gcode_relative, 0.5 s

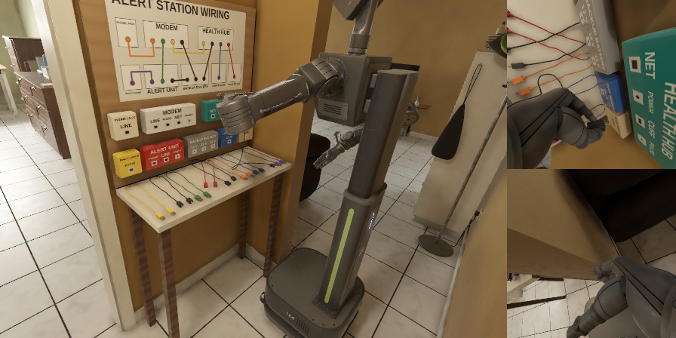R 208 -223 819, -3 94 -33, 70 -21 -68, 81, tips 13 -10 103, 18 89 104, 3 89 105, -11 90 102, -24 88 86. L 478 165 1052, 47 -87 -13, -13 -21 97, 4, tips 12 -28 104, 13 -51 105, 5 -38 52, -9 -35 47, -18 -35 43. Base. Camera -367 1015 1386, 58 -68 -44, -74 -67 7

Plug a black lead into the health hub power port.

T1 G91 G1 X0.4 Y0.0 Z-0.1
T2 G91 G1 X35.0 Y5.1 Z-0.4 A-1.2 B3.7 C4.8 S0.0
